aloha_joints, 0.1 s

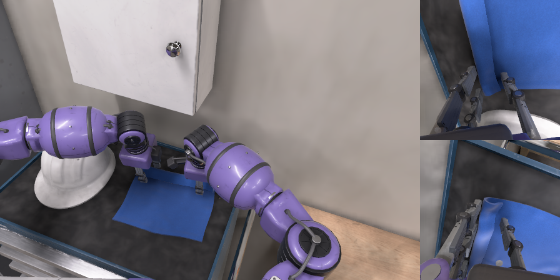R joints 114 52 -74 88 -100 80 -38, 708 -36 997, 30 4 -95, -94 -16 -30, 46. L joints 112 65 -75 97 80 -82 -22, 684 144 997, 29 5 -96, -94 -16 -29, 46. Torso joints 406. Camera 112 -208 1740, 72 19 -67, 33 -94 8
[1.961, 1.135, -1.306, 1.686, 1.399, -1.438, -0.387, 0.36, 1.994, 0.912, -1.286, 1.528, -1.745, 1.403, -0.657, 0.36, 0.406]

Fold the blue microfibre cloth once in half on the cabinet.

[1.958, 1.133, -1.306, 1.679, 1.388, -1.429, -0.396, 0.36, 1.993, 0.906, -1.285, 1.517, -1.752, 1.394, -0.661, 0.36, 0.406]
